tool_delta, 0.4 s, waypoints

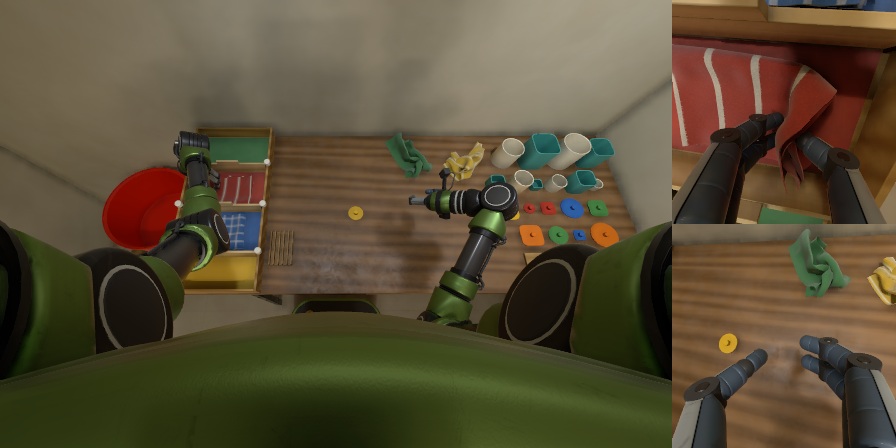R 261 735 372, -20 83 53, 97 10 20, 34, tips 0 -26 145, 12 25 147, -12 25 147. L -454 879 493, 12 99 0, -99 12 1, 0, tips 0 9 147, 12 -9 148, -12 -7 148. Base. Head 0 69. Camera 917, 0 93 36, 100 0 0

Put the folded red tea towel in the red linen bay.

R500500500500500500501t500500500i500501500m500500500 L500514498488500500529t500516498i500485499m500484498 B500500500 E500500
